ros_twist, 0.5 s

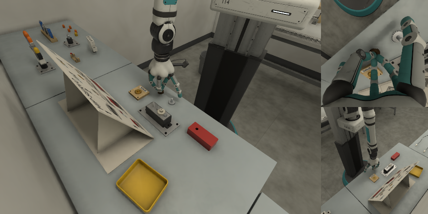R 394 -167 858, 0 0 -100, 98 -19 0, 1, tips 0 -6 144, 90 -29 145, 6 8 144, -7 7 145, -89 -29 145. Base. Camera 862 157 1334, -57 -39 -73, -59 81 3

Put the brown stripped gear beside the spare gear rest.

twist: {linear: {x: -0.001, y: 0.001, z: -0.022}, angular: {x: 0.00, y: 0.00, z: 0.00}}
gripper: {position: 0.000}
thumb: {thumb_x: 0.000, thumb_y: 0.000, thumb_z: 0.000}
index: {index_x: 0.000, index_y: 0.000, index_z: 0.000}
middle: {middle_x: 0.000, middle_y: 0.000, middle_z: 0.000}
ring: {ring_x: 0.000, ring_y: 0.000, ring_z: 0.000}
little: {little_x: 0.000, little_y: 0.000, little_z: 0.000}
cmd_vel: {linear: {x: 0.000, y: 0.000}, angular: {z: 0.000}}
